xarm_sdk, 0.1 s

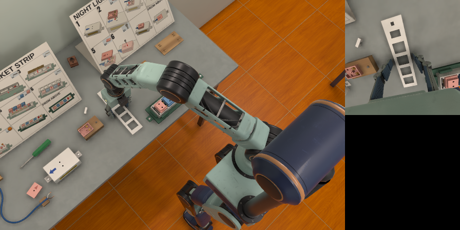R 544 176 23, 0 0 -100, -5 -100 0, 70. Base. Camera 26 489 1467, 23 -29 -93, -69 -72 6
arm.set_servo_cartesian([544.4, 176.3, 23.4, -179.8, 0.1, -2.7])
arm.set_gripper_position(431)
base.move(0.0, 0.0, 0.0)

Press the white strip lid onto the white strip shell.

arm.set_servo_cartesian([544.5, 175.1, 23.5, -179.8, 0.1, -2.7])
arm.set_gripper_position(277)
base.move(0.1, 0.0, 0.0)
